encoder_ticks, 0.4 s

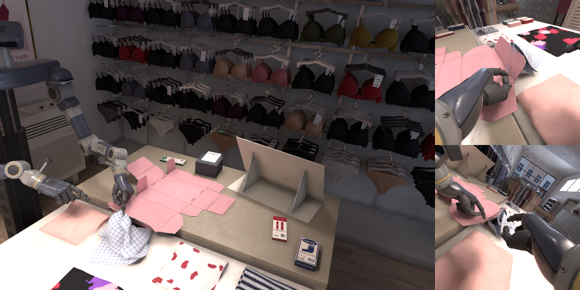R joints 68 44 -96 106 18 -39 40, 545 -139 76, 38 24 -89, 89 16 42, 0, tips 32 68 106, 28 110 122, 5 38 74, -10 38 59, -22 37 55. L joints 3 32 -21 67 34 -54 14, 612 3 2, -3 -53 -85, -99 12 -3, 0, tips 33 -78 95, 29 -110 121, 5 -40 64, -10 -37 59, -22 -37 54. Torso joints 609. Base. Camera 1460 -783 820, -40 82 -41, 88 46 7
2821,2550,961,3259,2253,1601,2499,0,32,68,106,28,110,122,5,38,74,-10,38,59,-22,37,55,2086,2417,1808,2816,2435,1436,2207,0,33,-78,95,29,-110,121,5,-40,64,-10,-37,59,-22,-37,54,609,0,0,2048

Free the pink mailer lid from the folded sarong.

2822,2549,960,3261,2252,1600,2499,96,15,-12,123,24,105,125,6,104,125,-10,40,65,-21,39,60,2086,2417,1808,2816,2435,1436,2207,0,32,-78,94,29,-109,121,5,-41,64,-10,-38,59,-22,-38,55,609,0,0,2048
